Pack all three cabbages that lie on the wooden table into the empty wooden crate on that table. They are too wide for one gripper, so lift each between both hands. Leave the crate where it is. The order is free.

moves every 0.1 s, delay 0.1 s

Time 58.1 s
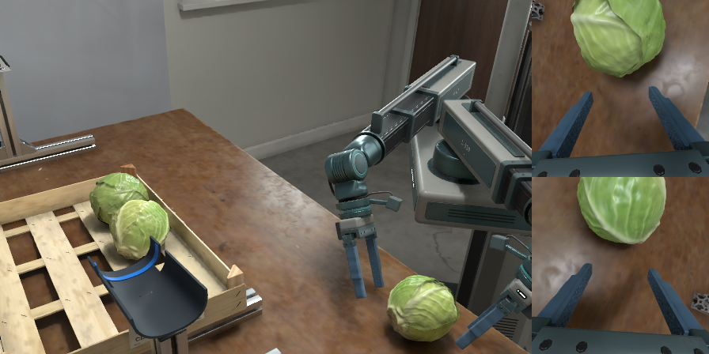C529 R558675446519582446445464425080e560623502 L595676419445583500555536575080e628623445

R513499492500498499500 L490499510501499500500
R517499489500498499500 L488499513501499500500
R519499489500498499500 L487499513501498500500
R519499489500498498500 L486498513501498500500
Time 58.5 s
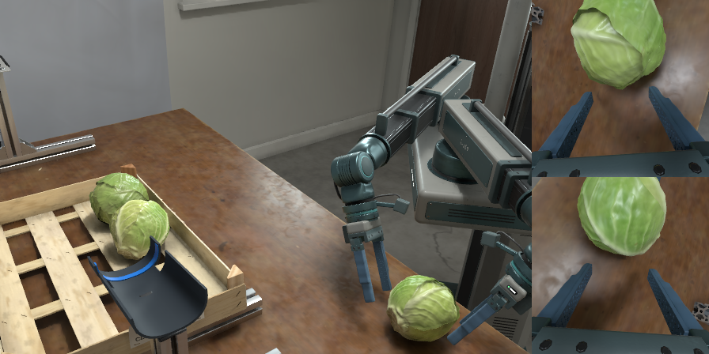C529 R562675443521582447446464424080e563623498 L591676422445584500554535576080e625623448

R518499489500498498500 L486498513501499500500
R513499492500498499500 L490498510501499500500
R511498495 L491498507
R510499496 L492497507
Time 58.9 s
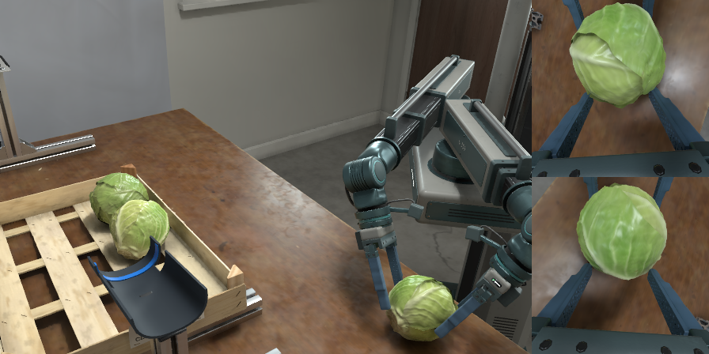C529 R568675440523582448448466422080e566623494 L588676426446584498552534578080e622623452

R509499496 L493497506
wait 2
R508498496
R508494496e503496495 L493493506e497496501
R508488496e503489495 L493486506e497489501
